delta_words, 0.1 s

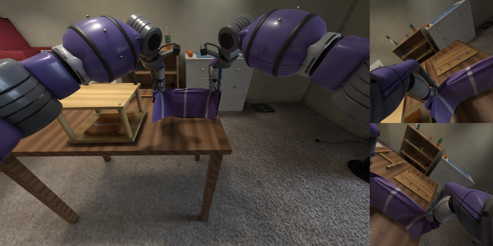R 112 196 531, 0 100 7, -4 -7 100, 0, tips 14 37 125, 19 49 125, 4 48 125, -13 47 122. L -97 197 529, 0 100 7, 7 7 -99, 0, tips 18 -40 125, 23 -52 126, 4 -45 124, -12 -47 122. Base. Head 0 35. Camera 361, 0 57 82, 100 0 0

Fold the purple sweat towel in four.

R up 7 away 5 tipaway 1t504523491i501486494m501494497r500501500 L left 1 up 8 away 6 tipaway 0t498479491i497516493m501503498 B500500500 E501500
